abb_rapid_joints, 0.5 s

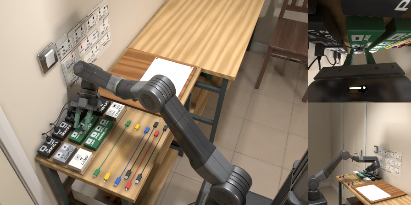R joints 11 56 37 49 104 73, 694 -4 52, -13 78 -61, -98 -17 -1, 33. Torso joints 251. Base. Camera 99 615 1045, 27 -63 -72, -91 -40 1
MoveAbsJ [11.5,56.3,37.2,49.5,104.2,73.2], vmax, fine, tool0;
g_MoveTo 32.8;
Set_torso [251.0];
Set_base [0.0,0.0,0.0];

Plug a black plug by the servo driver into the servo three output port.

MoveAbsJ [11.4,56.3,37.5,49.7,103.9,72.8], vmax, fine, tool0;
g_MoveTo 0.0;
